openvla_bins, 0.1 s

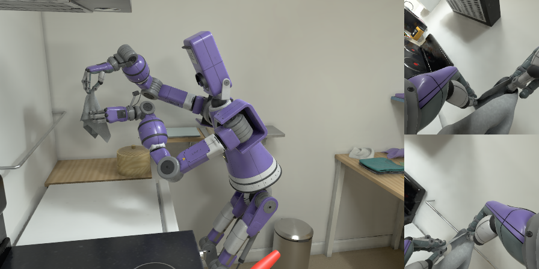R -467 -183 1382, -35 93 11, -82 -25 -51, 0, tips 14 39 124, 20 51 126, 9 51 127, -12 46 119. L -453 -87 1375, -98 7 20, 18 -16 97, 0, tips 14 -38 125, 19 -50 125, 5 -50 126, -12 -47 122. Base. Camera 724, 2 -96 -29

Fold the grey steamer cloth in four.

128 128 128 128 128 128 0 128 128 128 128 128 128 128 128 128 128 128 128 128 128 127 126 132 127 0 128 128 128 128 128 128 128 128 128 128 128 128 128 128 128
